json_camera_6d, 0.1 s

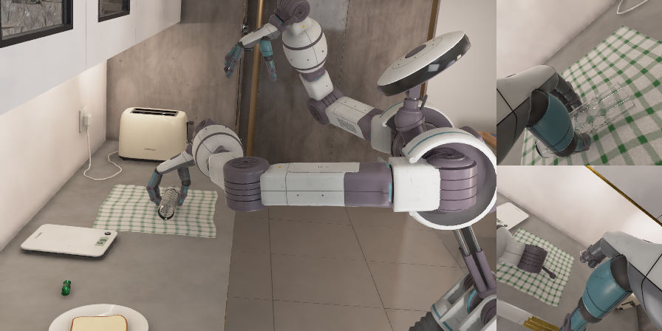R 10 -293 2026, -7 96 28, -100 -8 2, 119, tips 21 -13 152, 30 130 154, 6 130 155. L -252 108 2019, -8 98 19, 100 7 4, 44, tips 20 -27 153, 29 -91 154, 6 -92 154. Camera 726, 7 -96 -28
{"right": {"position": [0.010, -0.293, 2.026], "rotation": [-0.038, 0.279, -0.959, -0.997, -0.081, 0.016], "gripper": 0.119, "thumb": [0.021, -0.013, 0.152], "index": [0.030, 0.130, 0.154], "middle": [0.006, 0.130, 0.155]}, "left": {"position": [-0.252, 0.108, 2.019], "rotation": [-0.024, -0.195, 0.980, 0.997, 0.072, 0.039], "gripper": 0.044, "thumb": [0.020, -0.027, 0.153], "index": [0.029, -0.091, 0.154], "middle": [0.006, -0.092, 0.154]}}

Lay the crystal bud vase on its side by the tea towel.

{"right": {"position": [0.010, -0.293, 2.026], "rotation": [-0.039, 0.279, -0.959, -0.997, -0.081, 0.017], "gripper": 0.119, "thumb": [0.021, -0.013, 0.152], "index": [0.030, 0.130, 0.154], "middle": [0.006, 0.130, 0.155]}, "left": {"position": [-0.250, 0.108, 2.019], "rotation": [-0.024, -0.194, 0.981, 0.997, 0.072, 0.038], "gripper": 0.031, "thumb": [0.021, -0.029, 0.153], "index": [0.029, -0.090, 0.155], "middle": [0.006, -0.092, 0.154]}}
